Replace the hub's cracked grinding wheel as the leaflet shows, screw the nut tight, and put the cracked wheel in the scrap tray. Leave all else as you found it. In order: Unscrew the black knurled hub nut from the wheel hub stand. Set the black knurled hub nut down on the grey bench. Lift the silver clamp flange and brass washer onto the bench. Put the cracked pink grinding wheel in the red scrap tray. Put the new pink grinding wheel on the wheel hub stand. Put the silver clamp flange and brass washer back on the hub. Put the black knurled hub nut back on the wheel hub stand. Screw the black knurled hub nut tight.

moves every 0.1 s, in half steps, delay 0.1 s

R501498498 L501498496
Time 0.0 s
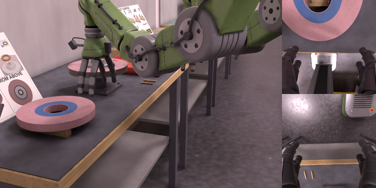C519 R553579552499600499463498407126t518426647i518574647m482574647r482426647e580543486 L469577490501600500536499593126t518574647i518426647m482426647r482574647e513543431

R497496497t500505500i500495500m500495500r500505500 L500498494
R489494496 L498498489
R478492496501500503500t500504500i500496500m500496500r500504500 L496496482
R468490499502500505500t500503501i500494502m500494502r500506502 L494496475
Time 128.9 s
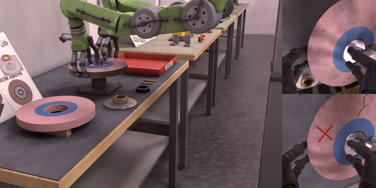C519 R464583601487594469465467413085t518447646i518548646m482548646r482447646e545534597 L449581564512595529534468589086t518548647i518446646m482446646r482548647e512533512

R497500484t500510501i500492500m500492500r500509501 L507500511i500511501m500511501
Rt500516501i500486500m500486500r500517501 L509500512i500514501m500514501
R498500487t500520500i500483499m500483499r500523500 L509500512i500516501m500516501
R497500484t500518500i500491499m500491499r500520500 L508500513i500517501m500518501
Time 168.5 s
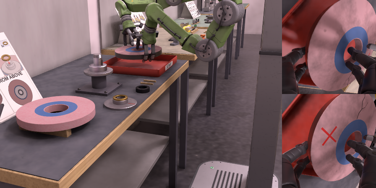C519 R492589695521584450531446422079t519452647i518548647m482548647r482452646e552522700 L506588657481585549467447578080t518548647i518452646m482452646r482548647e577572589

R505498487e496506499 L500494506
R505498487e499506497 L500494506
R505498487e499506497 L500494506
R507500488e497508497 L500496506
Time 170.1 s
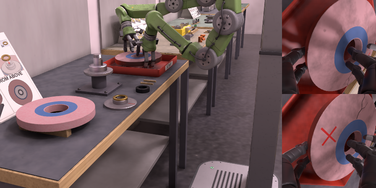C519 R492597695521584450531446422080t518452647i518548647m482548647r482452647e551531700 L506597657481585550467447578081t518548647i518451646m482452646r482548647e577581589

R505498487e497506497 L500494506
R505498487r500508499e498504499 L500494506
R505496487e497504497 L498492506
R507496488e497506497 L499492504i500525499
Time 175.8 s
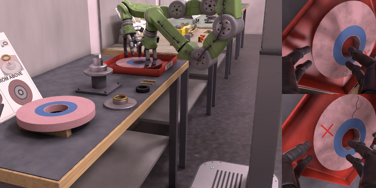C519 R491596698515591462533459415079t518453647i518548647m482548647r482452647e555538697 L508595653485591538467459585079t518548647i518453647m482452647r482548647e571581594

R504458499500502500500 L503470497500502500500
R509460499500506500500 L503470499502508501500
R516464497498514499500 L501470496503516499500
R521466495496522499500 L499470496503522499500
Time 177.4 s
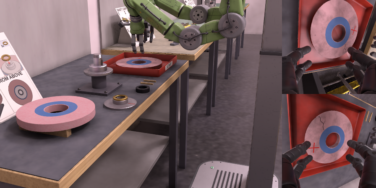C519 R512576693488588454481453414079t518453647i518548647m482548647r482452647e584546692 L501575646512588546518452586080t518548647i518453647m482452647r482548647e558559593

R525494494496516499500 L488490487502516501500
R521494495498512499500 L491492490502512501500
R517496495498508499500 L494494494502510501500
R512498496498506499500 L496496494
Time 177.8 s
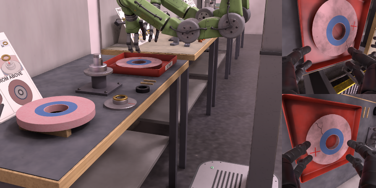C519 R516574692482587454470451418079t518453647i518548647m482548647r482452647e591549690 L498573643517587546529451582080t518548647i518453647m482452647r482548647e555552593

R507498498 L499496496499502502500
Re505482498 Le504476499
Le504478499
Le503480499
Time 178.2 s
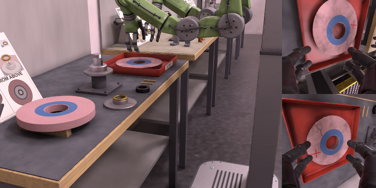C519 R518574692482587454468451419079t518453647i518548647m482548647r482452647e593547689 L497573643518587545532451581080t518548647i518453647m482452647r482548647e554550593

hold
Le500486500
B500503500
Le501484498 B499508500
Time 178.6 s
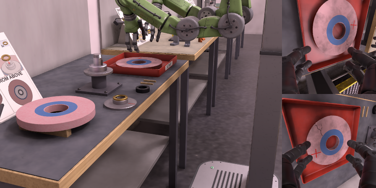C519 R518574692482587454468451419079t518453647i518548647m482548647r482452647e593547689 L497573643518587545532451581080t518548647i518453647m482452647r482548647e555550593

R501498496 B499514500
B499520500
Le500486500 B498525500
B498530500
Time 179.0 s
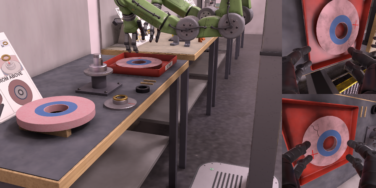C519 R516574686481587454468450419079t518453647i518548647m482548647r482452647e591547681 L496572637518587545532452582080t518548647i518453647m482452647r482548647e552549585

B498535500
B497540500
B496544500
B496548500
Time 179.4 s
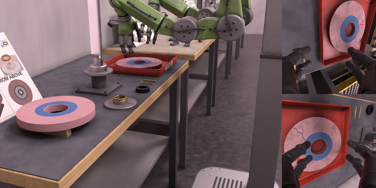C519 R511574670482587454468450419079t518453647i518548647m482548647r482452647e586547665 L491573621518587545532452582080t518548647i518453647m482452647r482548647e548549569

B497552500
B496556500
B496559500
B496562500
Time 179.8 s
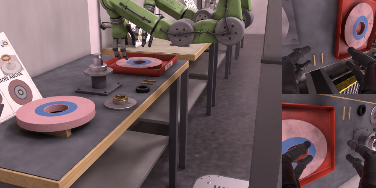C519 R505574651481587454468450419079t518453647i518548647m482548647r482452647e580547648 L485572602518587545532452582080t518548647i518453647m482452647r482548647e542549552

B496564500
B495566500
B495567500
B495569500
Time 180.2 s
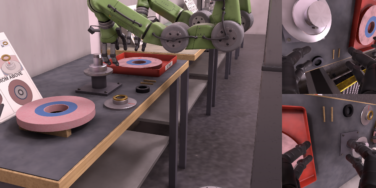C519 R495574621482587454468451419079t518453647i518548647m482548647r482452647e570547615 L475573572518587545532451581080t518548647i518453647m482452647r482548647e532549518

B495570500
B495569500
B495569500
B495568500
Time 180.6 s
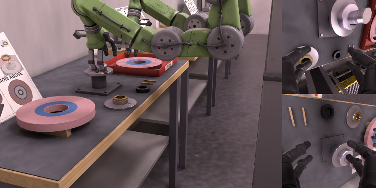C519 R486574592482587454468451419079t518453647i518548647m482548647r482452647e561547586 L466573543518587545532451581080t518548647i518453647m482452647r482548647e523549490

B495568500
B496566500
B496564500
B496562500
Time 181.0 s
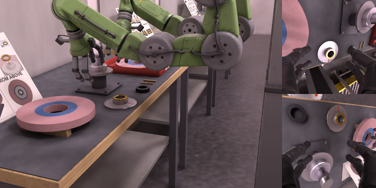C519 R478574564482587454468451419079t518453647i518548647m482548647r482452647e552547559 L457572515518587545532451581080t518548647i518453647m482452647r482548647e514549462

B496559500
B496555500
B496552500
B496548500
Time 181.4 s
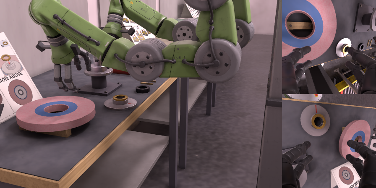C519 R470574540482587454468451419079t518453647i518548647m482548647r482452647e545547535 L450573491518587545532451581080t518548647i518453647m482452647r482548647e506549439

B497543500
B498539500
B498535500
B498530500
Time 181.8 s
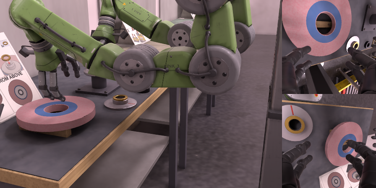C519 R464574522482587454468451419079t518453647i518548647m482548647r482452647e539547519 L444573473518587545532451581080t518548647i518453647m482452647r482548647e501549422

B498524500
B498519500
B499513500
B500508500
